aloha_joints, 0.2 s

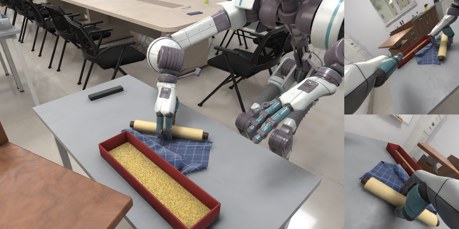R joints 100 31 -62 99 53 -72 26, 824 -5 801, 0 0 -100, 84 54 0, 32, tips 21 26 153, 30 78 154, 6 79 155. L joints -3 106 36 127 62 -46 54, 686 330 910, 14 -2 -99, -98 17 -14, 35, tips 72 -128 92, 38 -177 119, 6 -189 126. Torso joints 281. Base. Camera 1303 581 1363, -54 -64 -55, -76 65 -2
[-0.044, 1.858, 0.626, 2.214, 1.089, -0.804, 0.937, 0.29, 0.072, -0.128, 0.092, 0.038, -0.177, 0.119, 0.006, -0.189, 0.126, 1.740, 0.549, -1.075, 1.719, 0.933, -1.262, 0.450, 0.27, 0.021, 0.026, 0.153, 0.030, 0.078, 0.154, 0.006, 0.079, 0.155, 0.281, 0.000, 0.000, 0.000]

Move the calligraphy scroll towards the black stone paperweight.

[-0.044, 1.857, 0.626, 2.215, 1.089, -0.805, 0.936, 0.29, 0.072, -0.128, 0.092, 0.038, -0.177, 0.119, 0.006, -0.189, 0.126, 1.750, 0.545, -1.075, 1.723, 0.927, -1.274, 0.453, 0.15, 0.022, 0.042, 0.151, 0.030, 0.069, 0.152, 0.006, 0.073, 0.153, 0.281, 0.000, 0.000, 0.000]
